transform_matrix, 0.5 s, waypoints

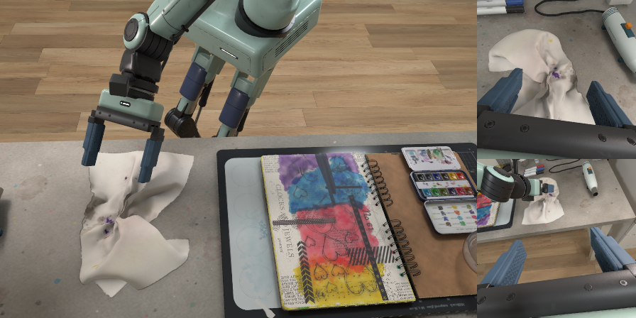R 296 -66 1029, 55 62 -56, 74 -67 -2, 94. L 491 238 863, 70 30 -64, 40 -92 0, 94. Camera 632 598 1350, -48 -36 -80, -65 76 5
right matrix: 0.390 0.738 0.551 0.296 0.403 -0.675 0.618 -0.066 0.828 -0.019 -0.561 1.029; gripper: 0.094
left matrix: 0.591 0.395 0.703 0.491 0.255 -0.919 0.302 0.238 0.766 0.000 -0.643 0.863; gripper: 0.094

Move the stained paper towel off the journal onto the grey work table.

right matrix: 0.390 0.737 0.552 0.296 0.403 -0.675 0.618 -0.066 0.828 -0.019 -0.561 1.029
left matrix: 0.594 0.396 0.700 0.447 0.254 -0.918 0.304 0.220 0.763 -0.002 -0.646 0.912
